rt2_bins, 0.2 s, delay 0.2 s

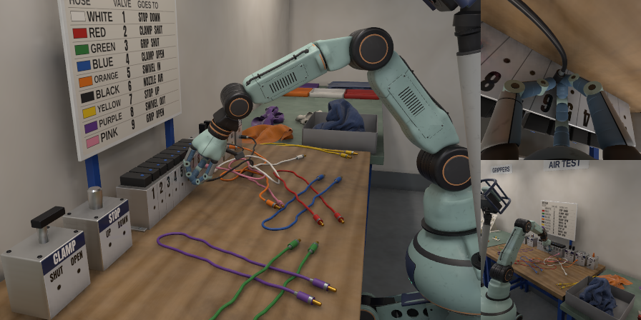R 633 169 55, 52 2 -86, -2 100 0, 7, tips 0 -18 142, 12 0 146, 4 0 141. Base. Camera 179 1203 461, 28 -91 -30, -96 -29 -1

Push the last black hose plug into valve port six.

0 128 128 128 128 128 128 214 128 127 128 128 128 128 125 130 130 128 128 128
